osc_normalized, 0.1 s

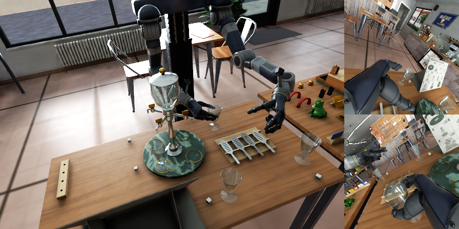R 475 -23 104, 32 87 -37, 94 -34 0, 62, tips 15 8 125, 24 88 126, 6 83 126, -10 40 66, -21 39 59. L 734 38 224, -3 -93 -37, -100 3 0, 96, tips 15 12 123, 24 -105 125, 6 -107 125, -10 -40 66, -21 -39 60. Base. Camera 1249 -420 765, -78 18 -61, 30 95 -10

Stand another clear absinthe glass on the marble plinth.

[0.000, 0.000, 0.000, 0.000, 0.000, 0.000, -0.25, 0.000, -0.022, 0.000, 0.000, -0.009, 0.000, 0.001, 0.008, 0.000, 0.000, 0.000, 0.000, 0.000, 0.000, 0.000, 0.000, 0.000, 0.000, 0.000, 0.000, 0.000, -1.00, 0.000, 0.000, 0.000, 0.000, 0.000, 0.000, 0.000, 0.000, 0.000, 0.000, 0.000, 0.000, 0.000, 0.000, 0.000, 0.000, 0.000, 0.000]
